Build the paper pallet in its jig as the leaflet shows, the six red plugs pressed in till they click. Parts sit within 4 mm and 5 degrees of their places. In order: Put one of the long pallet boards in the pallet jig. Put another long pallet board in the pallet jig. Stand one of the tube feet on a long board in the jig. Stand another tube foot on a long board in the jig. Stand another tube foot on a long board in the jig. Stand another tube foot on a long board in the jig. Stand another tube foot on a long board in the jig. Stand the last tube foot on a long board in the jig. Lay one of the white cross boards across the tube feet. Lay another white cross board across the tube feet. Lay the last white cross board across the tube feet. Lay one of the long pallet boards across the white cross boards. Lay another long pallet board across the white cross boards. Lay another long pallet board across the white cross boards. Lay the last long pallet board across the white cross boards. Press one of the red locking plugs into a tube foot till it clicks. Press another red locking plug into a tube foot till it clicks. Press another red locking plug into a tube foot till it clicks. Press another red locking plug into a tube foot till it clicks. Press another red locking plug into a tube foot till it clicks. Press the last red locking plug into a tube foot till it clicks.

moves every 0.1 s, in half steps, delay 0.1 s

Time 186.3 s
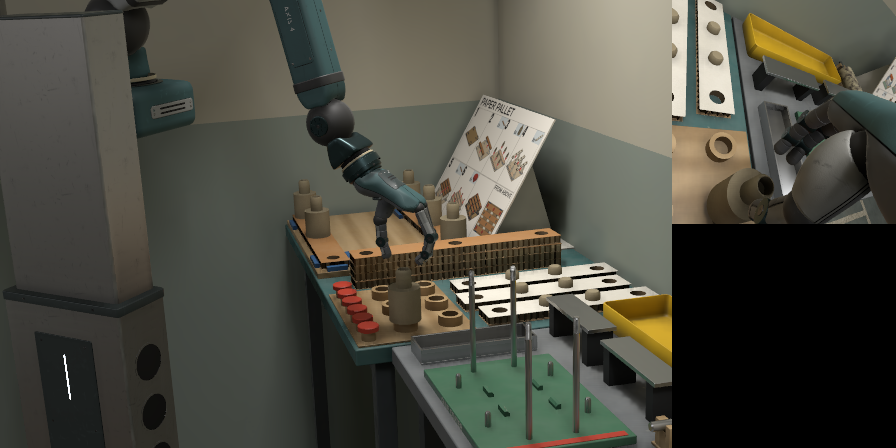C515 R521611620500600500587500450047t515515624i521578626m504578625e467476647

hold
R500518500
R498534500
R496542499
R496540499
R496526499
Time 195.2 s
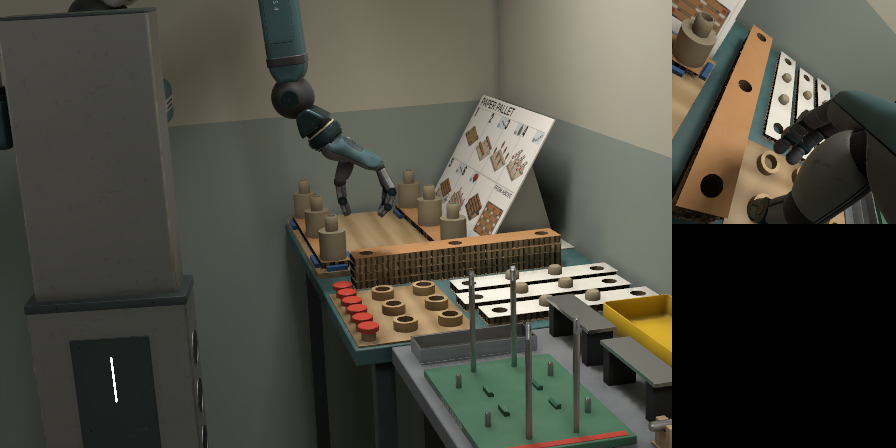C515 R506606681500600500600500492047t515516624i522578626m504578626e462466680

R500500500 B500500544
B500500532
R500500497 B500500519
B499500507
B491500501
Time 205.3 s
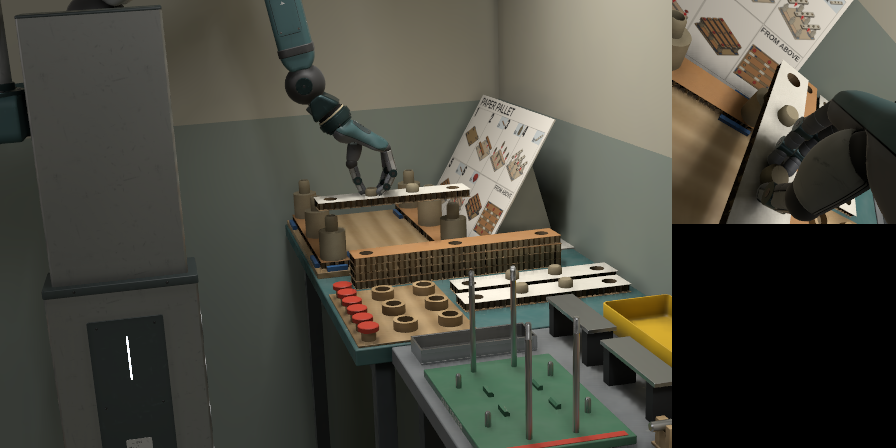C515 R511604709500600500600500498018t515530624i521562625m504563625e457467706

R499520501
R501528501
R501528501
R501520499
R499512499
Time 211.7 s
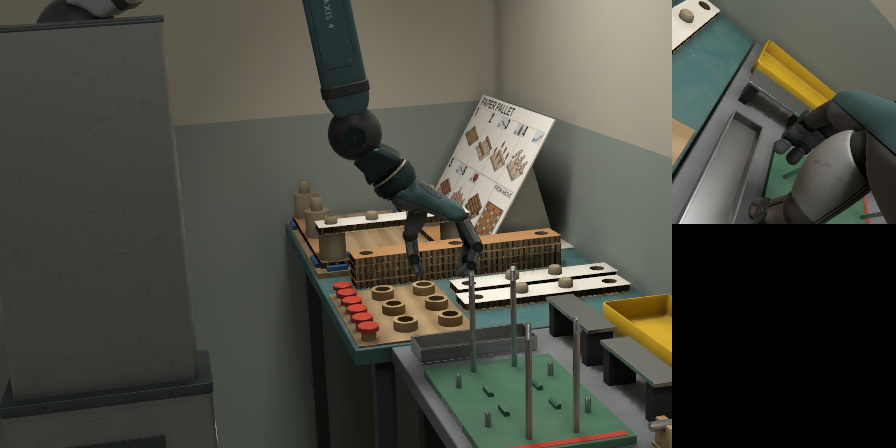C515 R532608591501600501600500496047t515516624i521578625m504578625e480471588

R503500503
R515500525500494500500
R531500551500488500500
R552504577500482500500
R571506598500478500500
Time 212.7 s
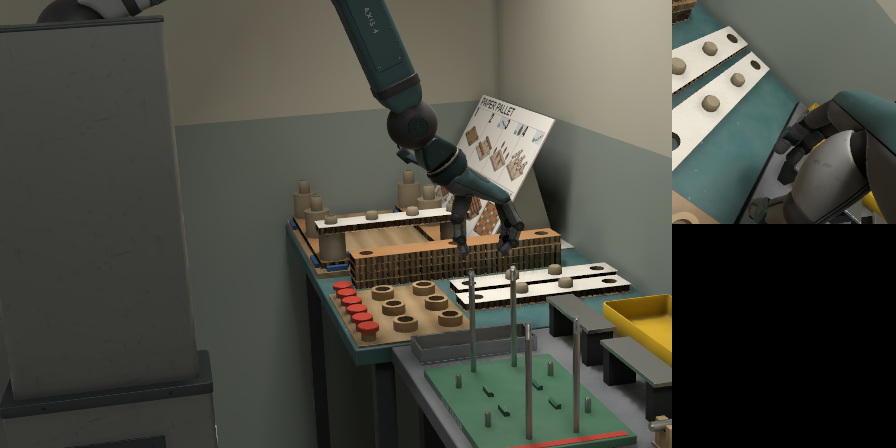C515 R556611626499600500598501522047t515516624i521578625m504578625e485484608

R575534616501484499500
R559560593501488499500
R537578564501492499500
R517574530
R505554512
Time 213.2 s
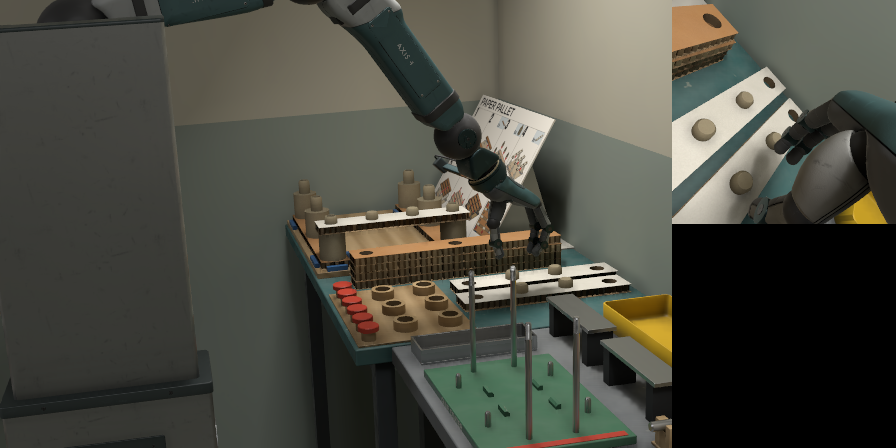C515 R571624649499600499595501532047t515516624i521578625m504578625e490507618

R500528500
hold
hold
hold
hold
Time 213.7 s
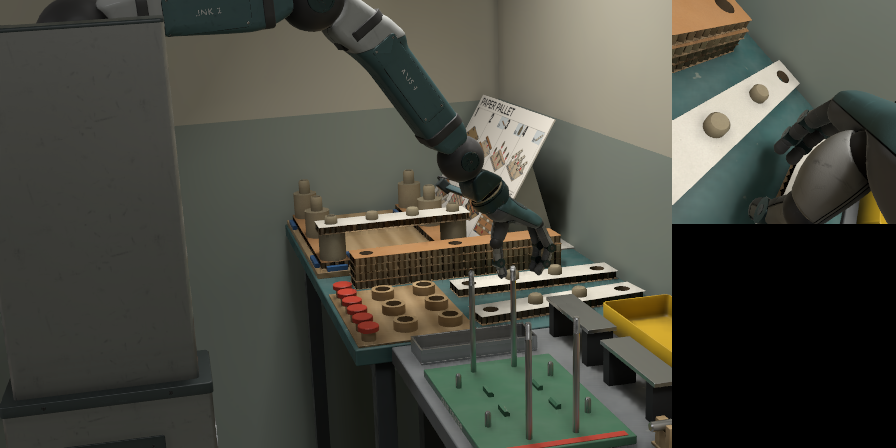C515 R571629649500600500595500532047t515516624i521578625m504578625e490511618

hold
hold
R505500479500502500500
R510500455500506500500
R515498434500510500500
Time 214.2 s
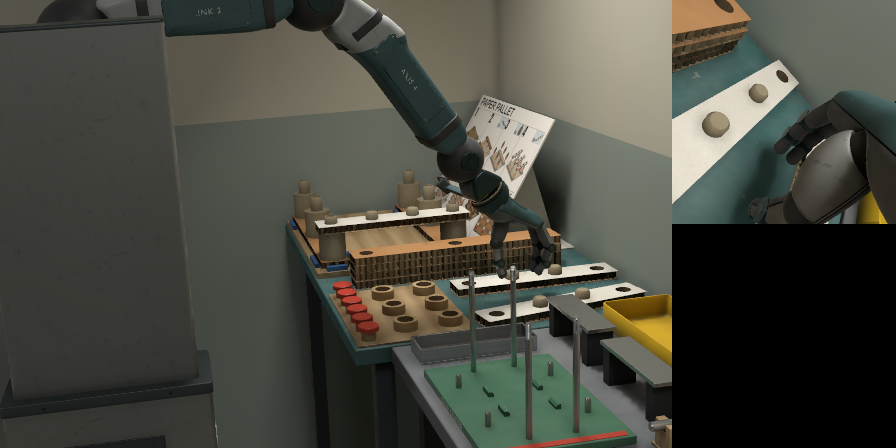C515 R572629647500600500595500531047t515516624i521578625m504578625e491510616

R518498426500512500500
R518500434500512500500
R515500448500510500500
R508500471
R503500489
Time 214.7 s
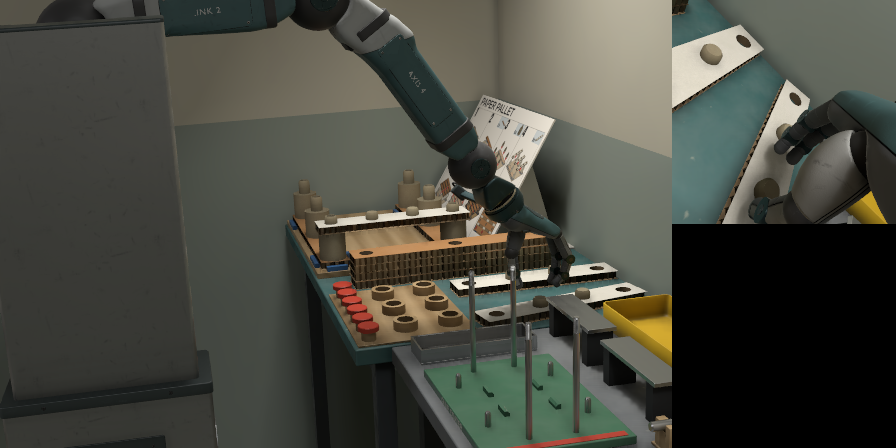C515 R576629631500600500598500522047t515516624i521578625m504578625e493510609

hold
hold
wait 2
R500478500
R500456500
R500436500
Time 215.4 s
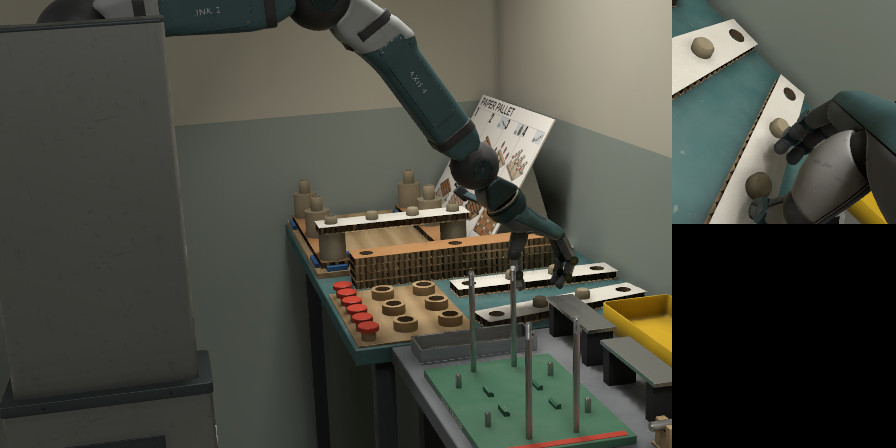C515 R576628631500600500598500522047t515516624i521578625m504578625e493509609

R499432499
R500438500
R501452501
R501472501
hold
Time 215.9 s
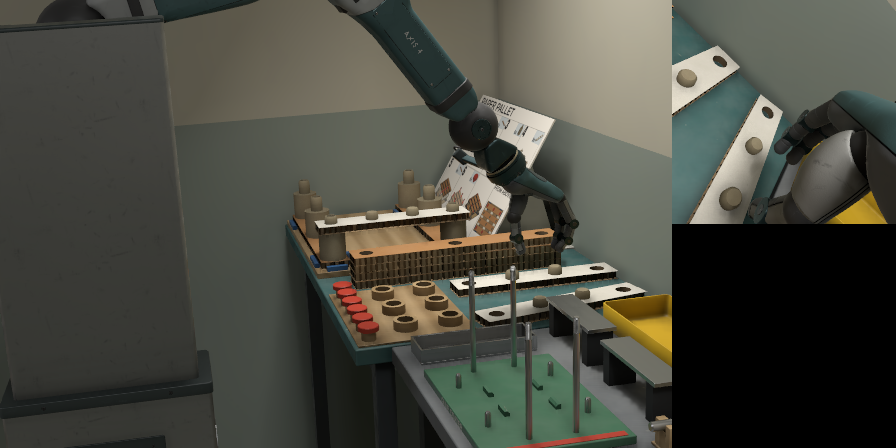C515 R576612631500600500598500522047t515516624i521578625m504578625e490495608

hold
hold
B496500500
B485500502
B470500504
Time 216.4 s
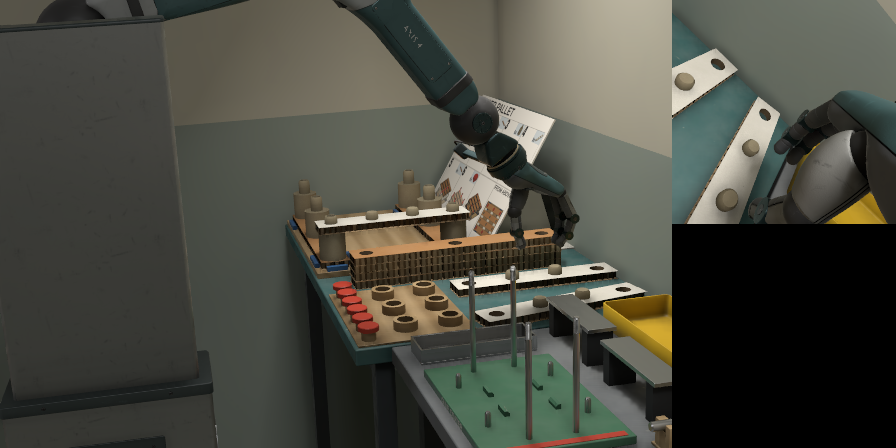C515 R576612630500600499598500522047t515516624i521578625m504578625e490495606

B456500505
B446500506
B441500507
B441500508
B447500507
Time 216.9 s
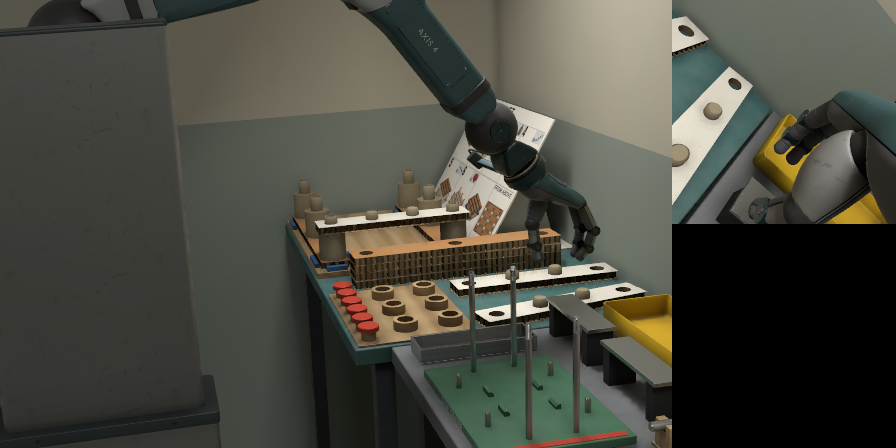C515 R580612606500600500597500524047t515516624i521578625m504578625e494495581

B458500506
B473500504
hold
R498500504
hold
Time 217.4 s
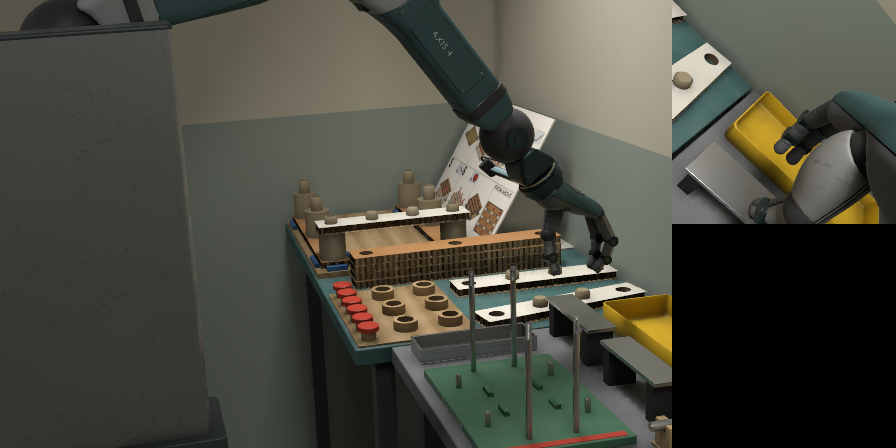C515 R582612596500600500597500525047t515516624i521578625m504578625e496495570

hold
hold
hold
hold
R495500525500496500500
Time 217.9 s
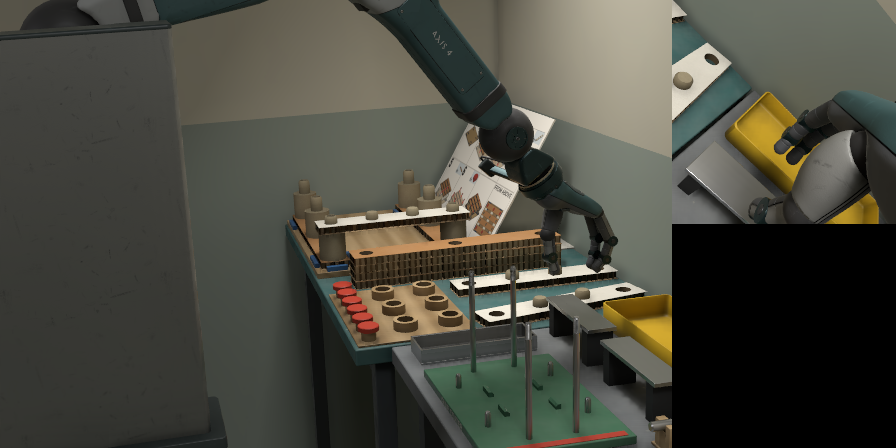C515 R582612596500600500597500525047t515516624i521578625m504578625e496495570

R492500549500492500500
R488500584500486500500
R485504608500482500500
R481516622500480500500
R482532616500482500500
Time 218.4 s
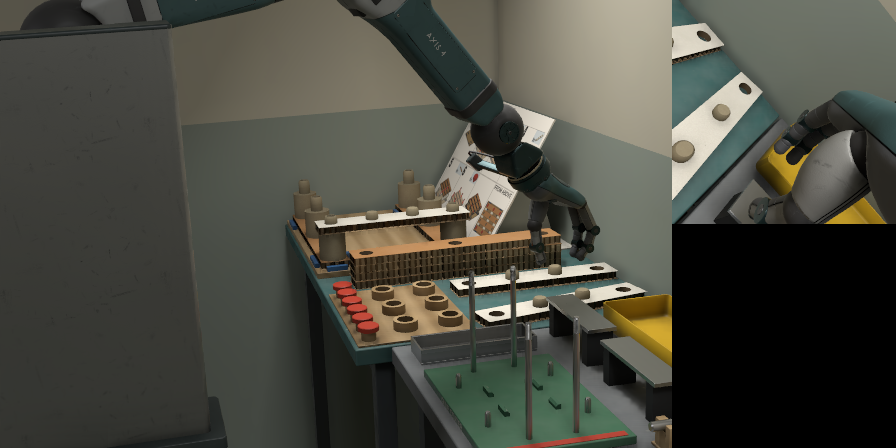C515 R579613617500600499593500537047t515516624i521578625m504578625e494499580

R485554587500486500500
R490568553502492499500
R494564526502496499500
R496550511
R498526504
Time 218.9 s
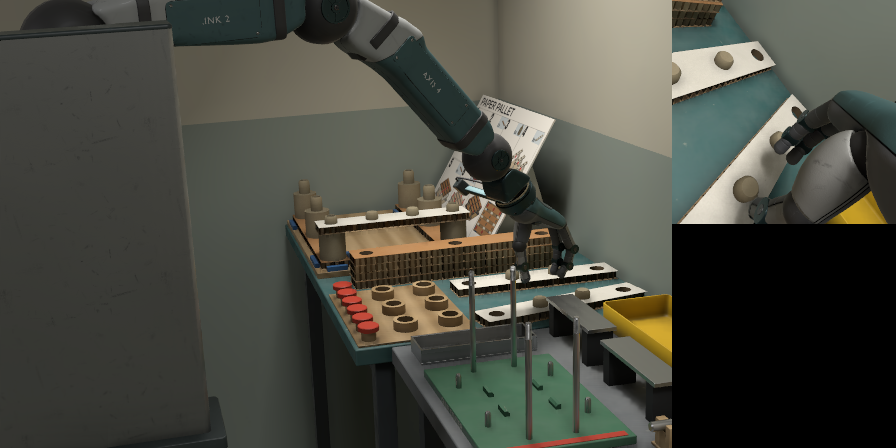C515 R577627630500600499590501544047t515516624i521578625m504578625e494515586

hold
R500500500
hold
R499502498
R497514500
R496528501
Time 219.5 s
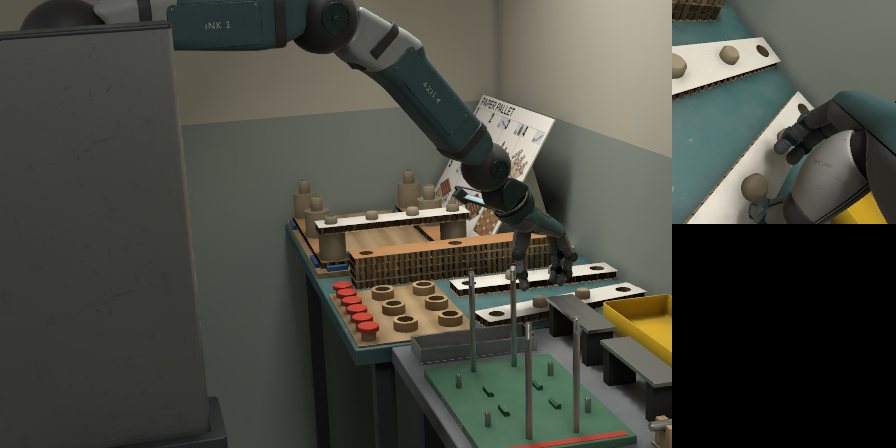C515 R576630630500600500590500544047t515516624i521578625m504578625e494517587

R496538501
R497536500
R499522498
hold
hold
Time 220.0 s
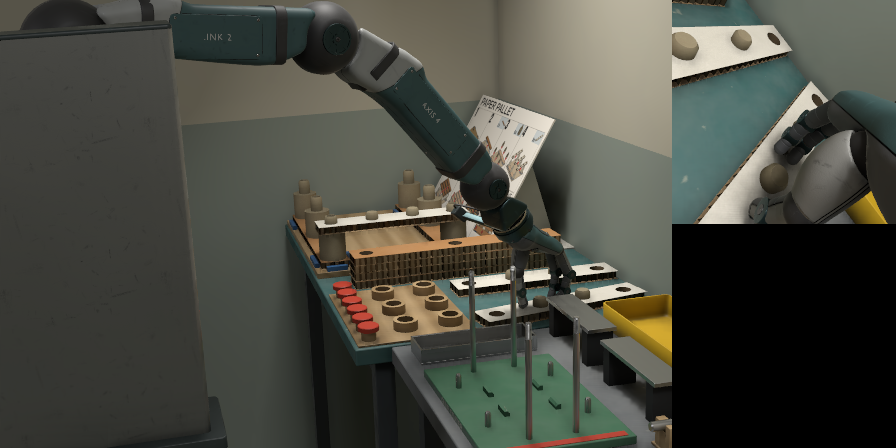C515 R576636631500600500590500544047t515516624i521578625m504578625e494523587

Rt500506500i500494500m500494500
R498502501t500512500i500488500m500488500
Ri500488500m500488500
Rt500510500i500487500m500488500
Rt500509500i500493500m500495500
Rt500502500i500493499m500495500
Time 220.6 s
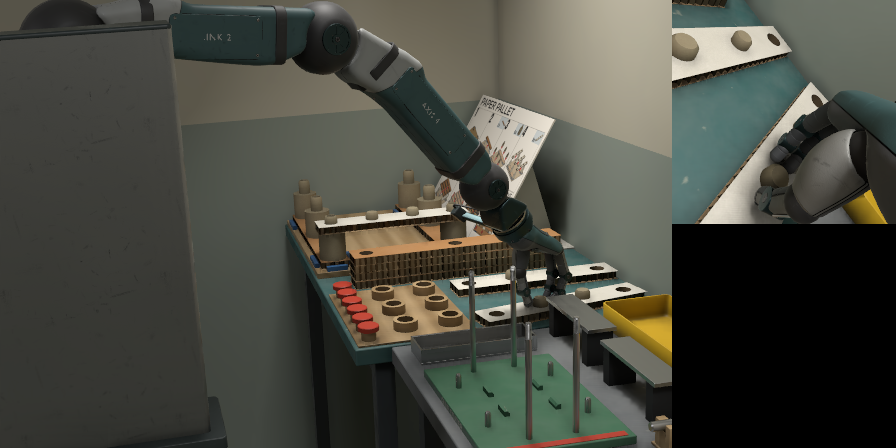C515 R576636631500600500590500544021t515528624i521565626m504564626e494523587

R499500498t500504498i500496498m500498498
R496478495t501511496i500492497m501495497
R491448492t502518494i499490496m501494497
R483416486500502500500t501515495i499492497m501495498
R471402475t501512497i499493498
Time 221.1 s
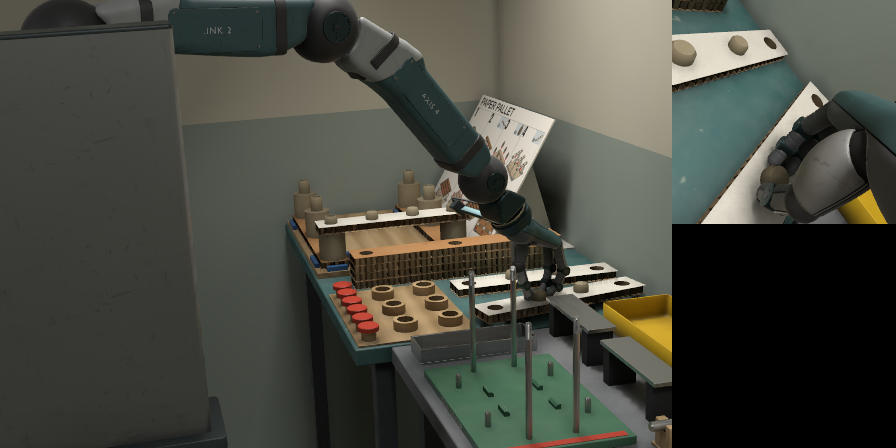C515 R574630630500600500590500544017t516530624i521561625m504563625e494512586

R451408458501504502500t501514496i500492497
R432424443501506502500t501516495i500490497m500494498
R420442429501508502500
R416454422501510502500t501517495i499489497m500492498
R415466423501510504500
